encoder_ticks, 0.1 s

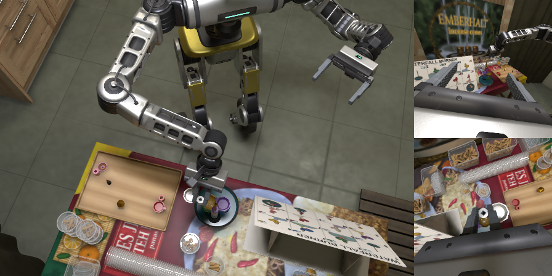R joints 97 38 -104 93 -117 81 94, 571 -236 968, 44 -30 -85, -57 -82 0, 21. L joints 6 41 21 130 -78 65 -36, 398 200 1128, 52 -84 -13, -85 -51 -13, 110. Torso joints 412. Camera 821 -287 2070, -36 10 -93, 26 97 0
3153,2481,867,3103,714,2968,3113,21,2117,2517,2287,3527,1161,2785,1639,110,412

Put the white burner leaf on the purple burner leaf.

3147,2410,879,3038,733,3035,3206,0,2117,2517,2287,3527,1162,2785,1638,110,412
